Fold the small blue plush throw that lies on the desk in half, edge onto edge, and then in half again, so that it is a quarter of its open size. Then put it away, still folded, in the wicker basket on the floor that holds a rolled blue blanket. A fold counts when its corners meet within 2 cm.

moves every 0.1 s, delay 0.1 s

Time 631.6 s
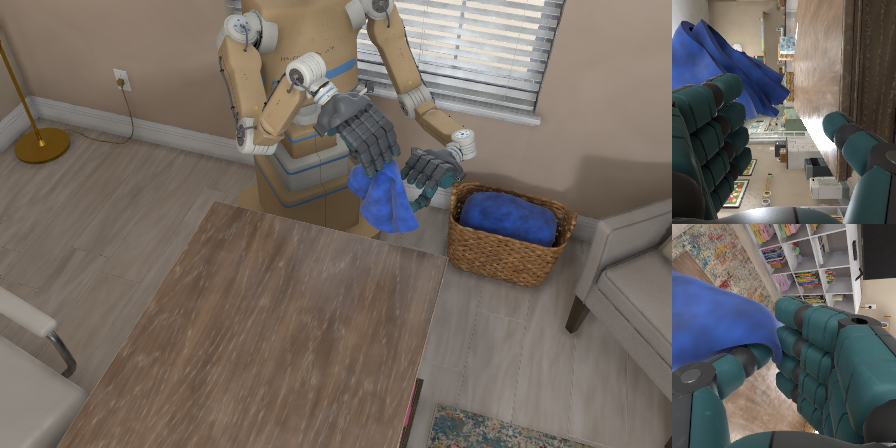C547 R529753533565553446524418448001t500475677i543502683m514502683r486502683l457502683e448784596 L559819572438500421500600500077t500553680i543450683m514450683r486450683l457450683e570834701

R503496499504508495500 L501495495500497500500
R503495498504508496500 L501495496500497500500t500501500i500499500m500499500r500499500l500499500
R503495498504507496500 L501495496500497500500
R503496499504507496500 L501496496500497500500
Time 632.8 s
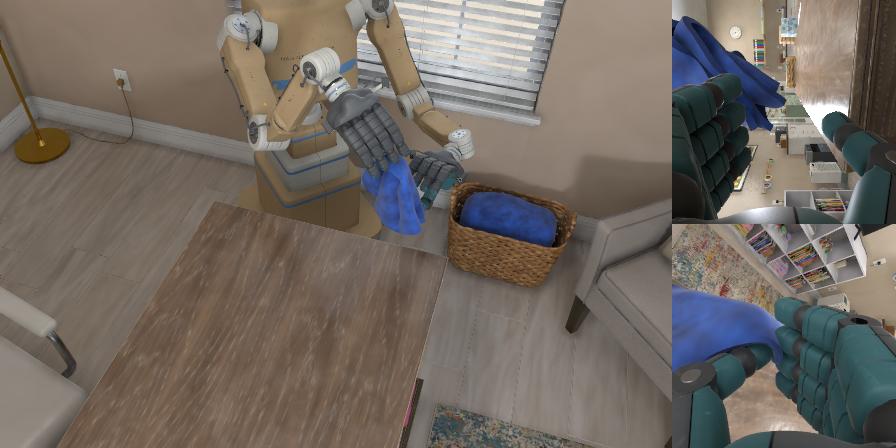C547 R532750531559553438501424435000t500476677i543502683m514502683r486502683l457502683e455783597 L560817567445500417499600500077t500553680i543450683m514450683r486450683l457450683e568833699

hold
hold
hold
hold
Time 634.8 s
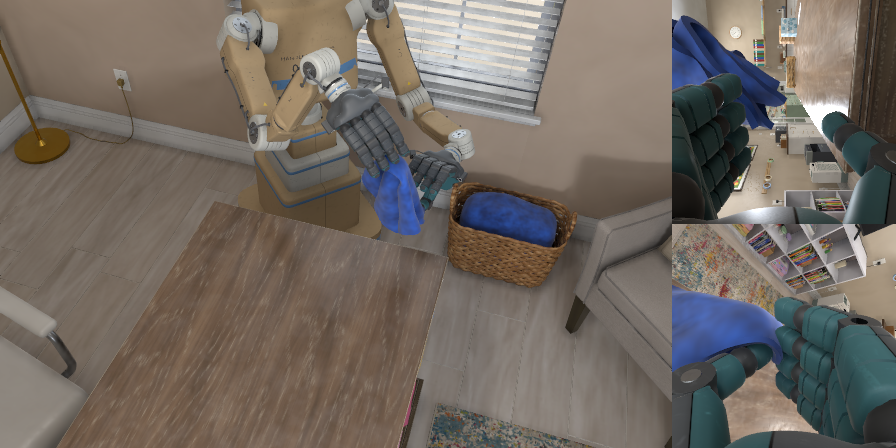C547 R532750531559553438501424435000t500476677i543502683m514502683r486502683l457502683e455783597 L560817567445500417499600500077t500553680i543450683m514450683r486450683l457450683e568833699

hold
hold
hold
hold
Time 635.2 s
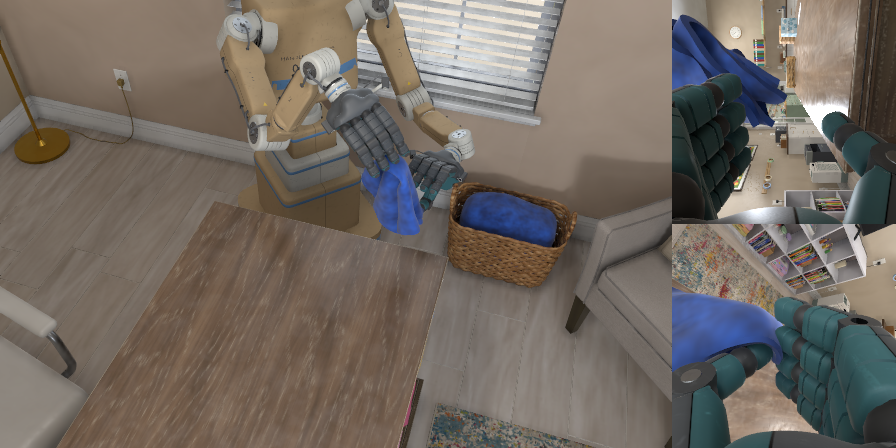C547 R532750531559553438501424435000t500476677i543502683m514502683r486502683l457502683e455783597 L560817567445500417499600500077t500553680i543450683m514450683r486450683l457450683e568833699

hold
hold
L501491497502500504500t500497500i500503500m500503500r500503500l500503500
L503485493504500509500t500491500i500509500m500509500r500509500l500509500
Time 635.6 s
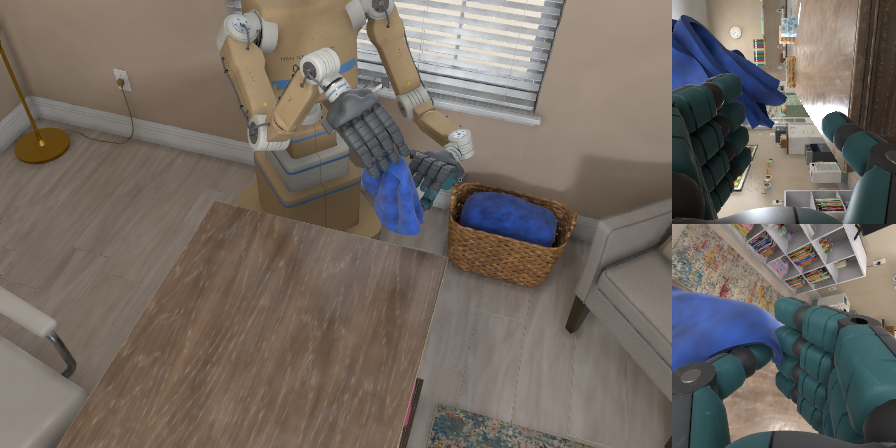C547 R532751531559553438501424435000t500476677i543502683m514502683r486502683l457502683e455783597 L560816567445500417499600500077t500553680i543450683m514450683r486450683l457450683e569833698

L505482492504500511500t500488500i500512500m500512500r500512500l500512500
L505483492504499511500t500488500i500512500m500512500r500512500l500512500
L505482491504499511500t500498500i500501500m500501500r500501500l500501500
L504482491505500511500t500489498i500504499m500504499r500504499l500504499
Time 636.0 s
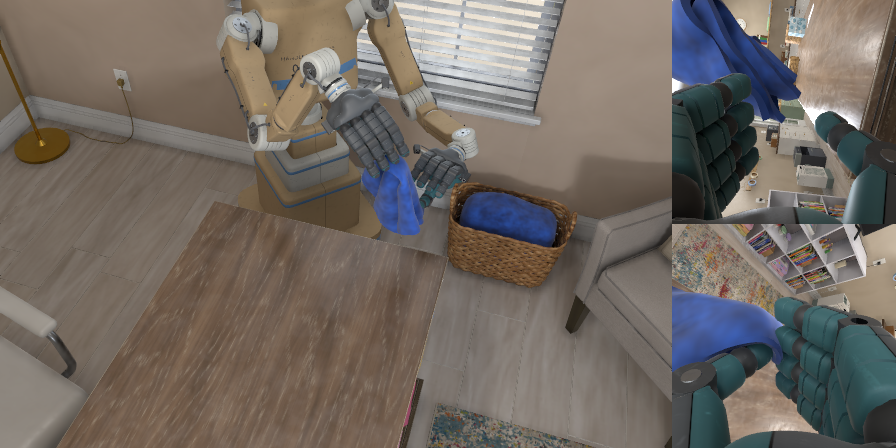C547 R532751531559553438501424435000t500476677i543502683m514502683r486502683l457502683e455783597 L563809563446496416482598507055t500543681i543462684m514462684r486462684l457462684e571830694

L504482491504500511500t500496500i500504500m500504500r500504500l500504500
L503484490504500511500t500494499i500503500m500503500r500503500l500503500
L501486489504500510500t500486497i500507499m500507499r500507499l500507499
L499488488503500508500t500499500i500501500m500501500r500501500l500501500
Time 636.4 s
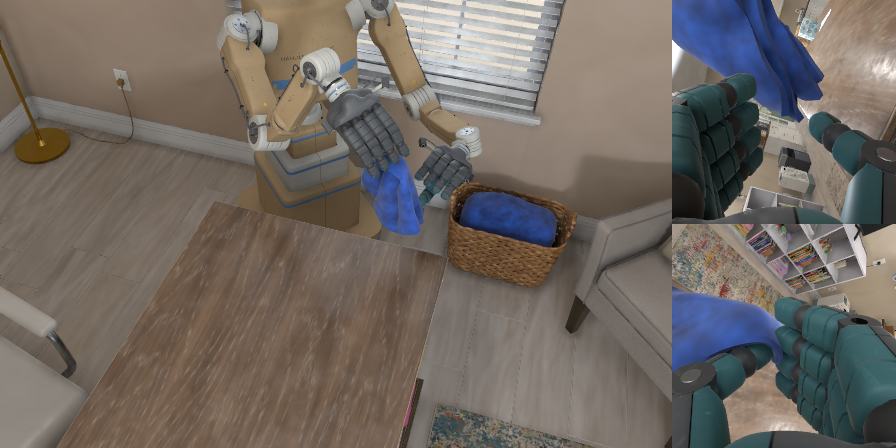C547 R532751531559553438501424435000t500476677i543502683m514502683r486502683l457502683e455783597 L565803558446493416466593514048t500538680i543464683m514464683r486464683l457464683e573826689

L498491489502500506500t500492499i500504500m500504500r500504500l500504500
L497494490501500505500t500504502i500499501m500499501r500499501l500499501
L497495491501499504500t500504501
L497495492501499504500
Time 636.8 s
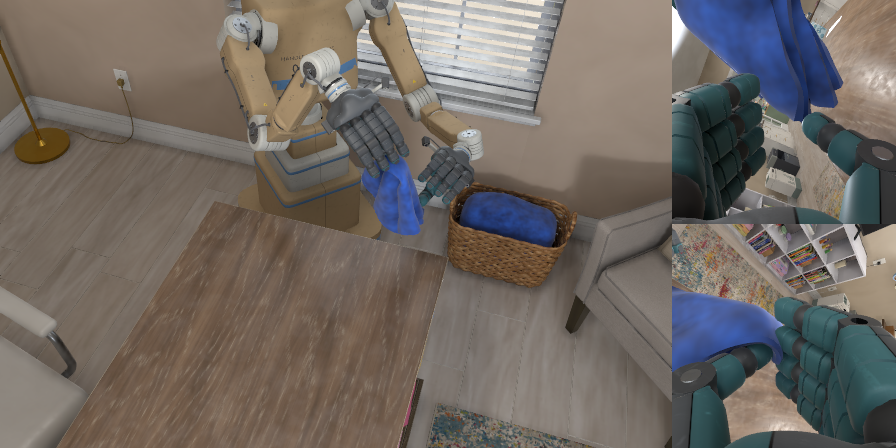C547 R532751531559553438501424435000t500476677i543502683m514502683r486502683l457502683e455783597 L564800552446491416458589517040t500533680i543467683m514467683r486467683l457467683e572823685

L497494492501500504500
L497495492501500503500
L498496496501500502500
hold
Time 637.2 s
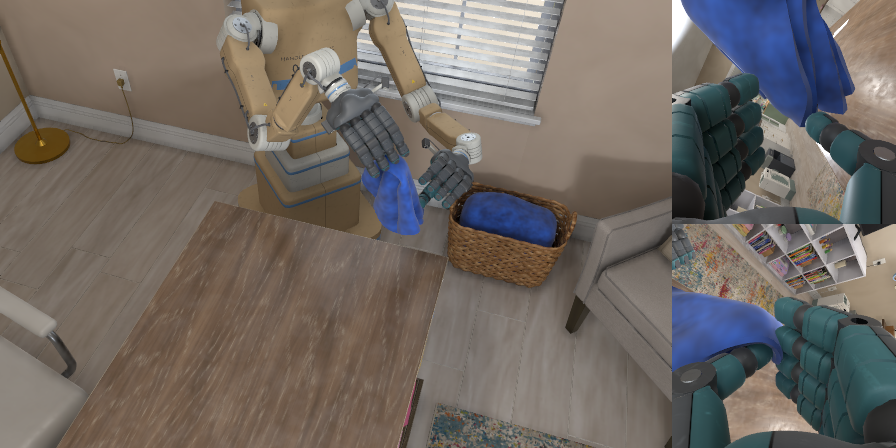C547 R532751531559553438501424435000t500476677i543502683m514502683r486502683l457502683e455783597 L563799548447489416453586519044t500536680i543466684m514466684r486466684l457466684e571821682

hold
hold
hold
L497497500497500499500t500495501i500506500m500506500r500506500l500506500
L495495498495500499500t500490501
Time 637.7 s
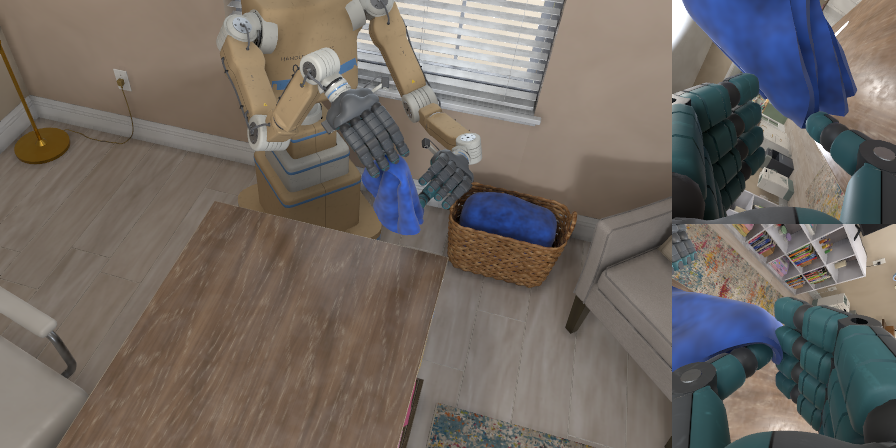C547 R532750531559553438501424435000t500476677i543502683m514502683r486502683l457502683e455783597 L563799548447489416453586519044t500537680i543466684m514466684r486466684l457466684e571821681

L493495497494499499500
L493495498494499499500t500495500i500506500m500506500r500506500l500506500
L493496498495499499500i500501500m500501500r500501500l500501500
L493496498495499499500t500494498i500504499m500504499r500504499l500504499
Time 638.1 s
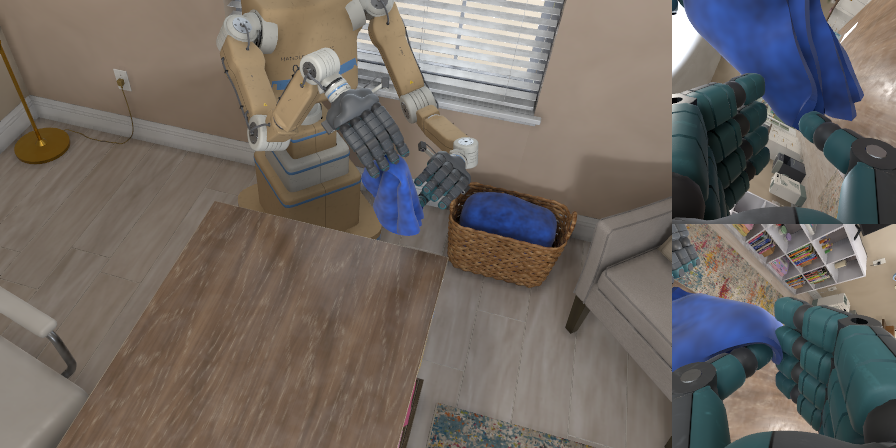C547 R532751530559553438501424435000t500476677i543502683m514502683r486502683l457502683e455783597 L561797547447483417454588511029t500529681i543474684m514474684r486474684l457474684e568821680

L493496498494500500500t500497500i500503500m500503500r500503500l500503500
L494497498494500501500t500495498i500503499m500503499r500503499l500503499
L496498499t500491497i500504499m500504499r500504499l500504499
Lt500501500i500501500m500501500r500501500l500501500
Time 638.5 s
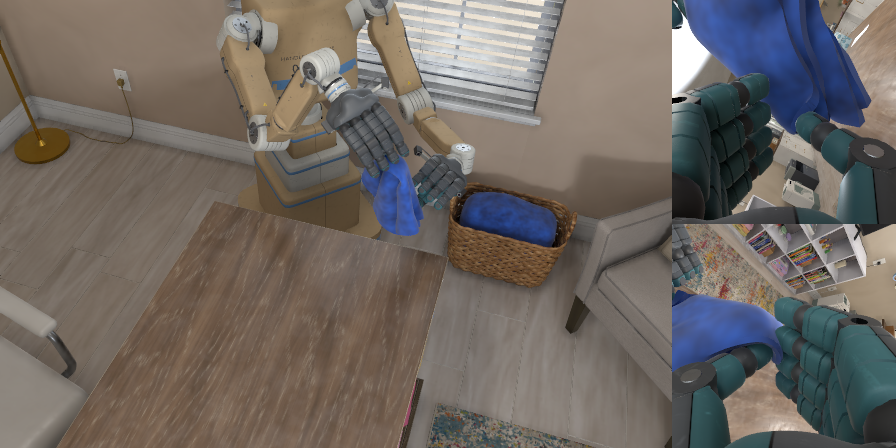C547 R532751530559553438501424435000t500476677i543502683m514502683r486502683l457502683e455783597 L558797545448476418454588503023t500525680i543477683m514477683r486477683l457477683e566821678

Lt500502501
Li500499501m500499501r500499501l500499501
hold
hold
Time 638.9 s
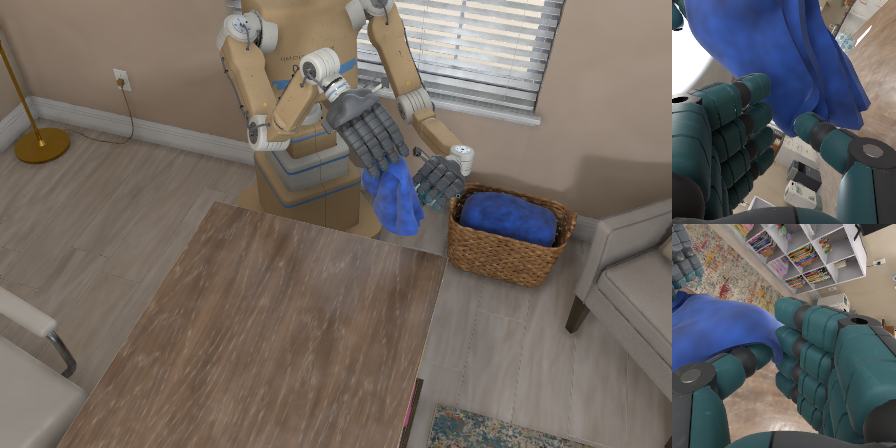C547 R532750531559553439501424435000t500476677i543502683m514502683r486502683l457502683e455783597 L558797545448476418454588503022t500525680i543477683m514477683r486477683l457477683e566821678

hold
hold
hold
hold
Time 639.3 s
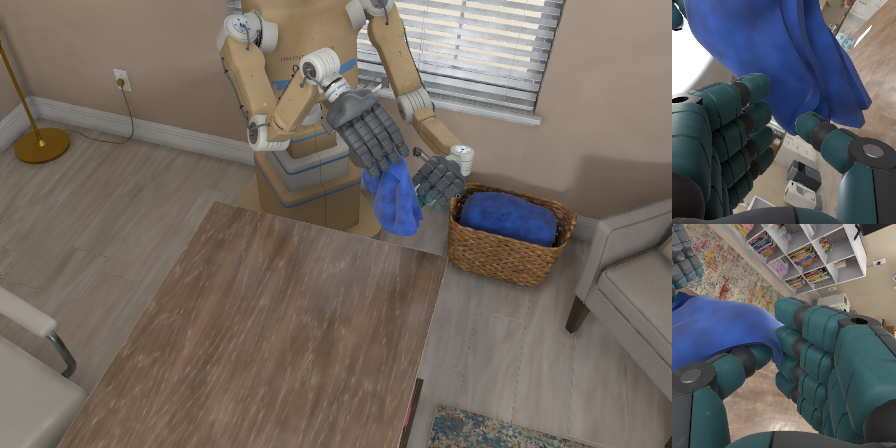C547 R532751531559553439501424435000t500476677i543502683m514502683r486502683l457502683e455783597 L558797545448476418454588503023t500526680i543477684m514477684r486477684l457477684e566821678

hold
hold
hold
hold
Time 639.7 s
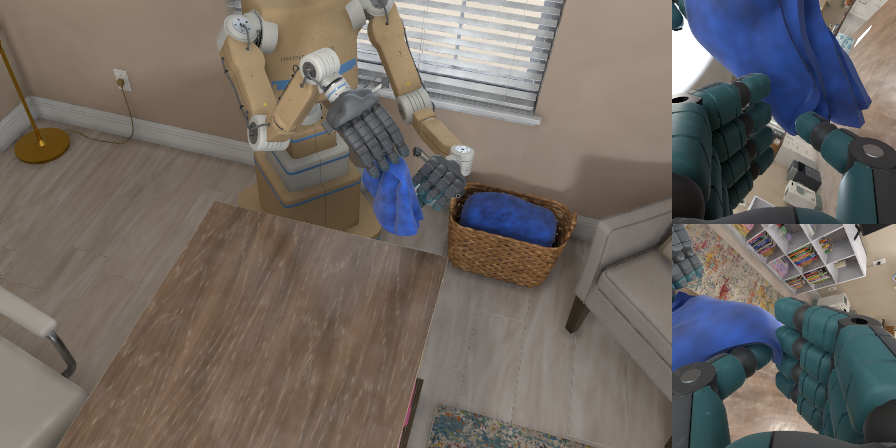C547 R532751531559553439501424435000t500476677i543502683m514502683r486502683l457502683e455783597 L558797545448476418454588503023t500526680i543477684m514477684r486477684l457477684e566821678

hold
hold
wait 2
L500498502
L501501505501500499500
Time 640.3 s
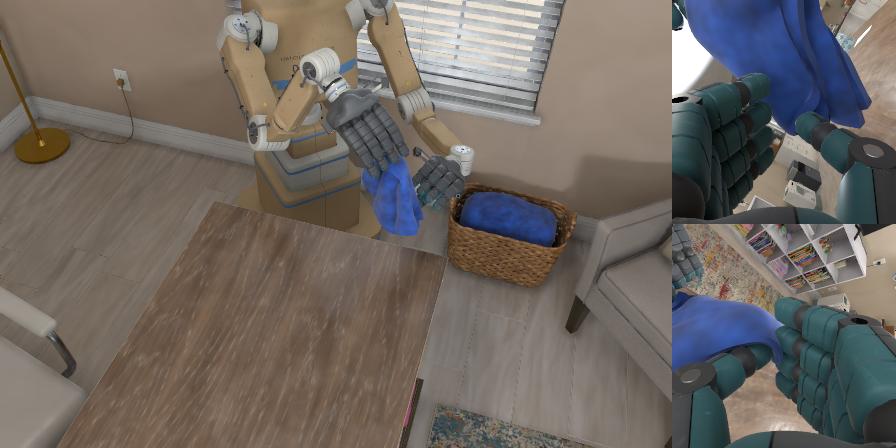C547 R532751531559553439501424435000t500476677i543502683m514502683r486502683l457502683e455783597 L558797545448476418454588503023t500526680i543477684m514477684r486477684l457477684e566821678

L502503508
L503505509501500499500
L503506508502500499500
L502506507
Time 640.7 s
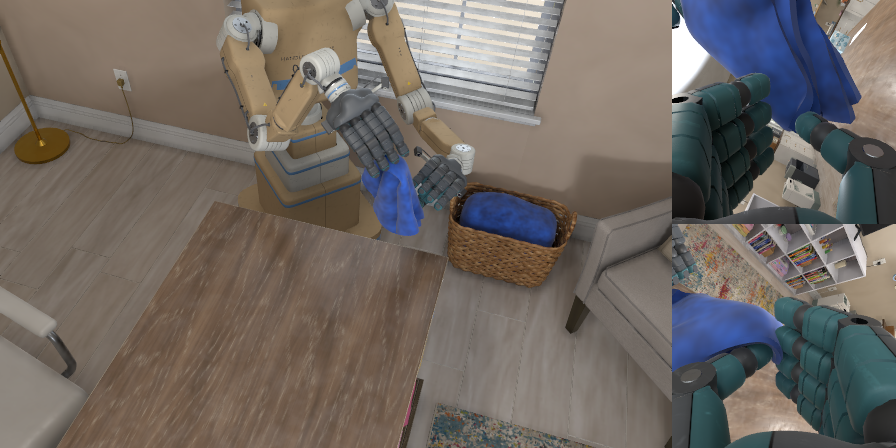C547 R532750531559553439501424435000t500476677i543502683m514502683r486502683l457502683e455783597 L560800548448479417455589505023t500526680i543477684m514477684r486477684l457477684e567823681

L501507506
hold
L500500502
hold
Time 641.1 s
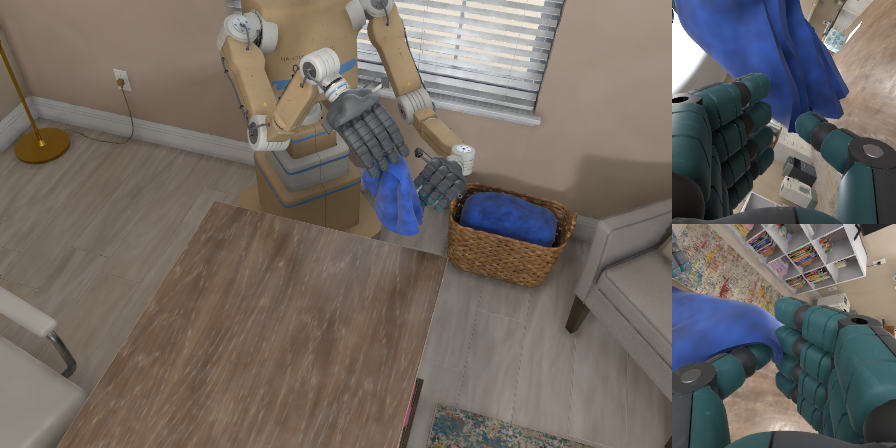C547 R532751531559553439501424435000t500476677i543502683m514502683r486502683l457502683e455783597 L560802549448479417455589506023t500526680i543477684m514477684r486477684l457477684e567824682

hold
L498497499
L497496496
L496496495
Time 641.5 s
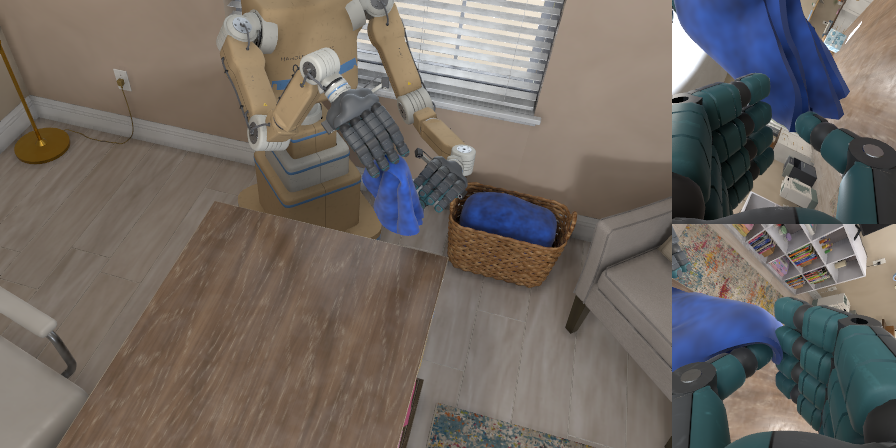C547 R532750531559553438501424435000t500476677i543502683m514502683r486502683l457502683e455783597 L560802548448479417455589506023t500526680i543477684m514477684r486477684l457477684e567823681

L496495495
L496494496
L496494496
L496494496
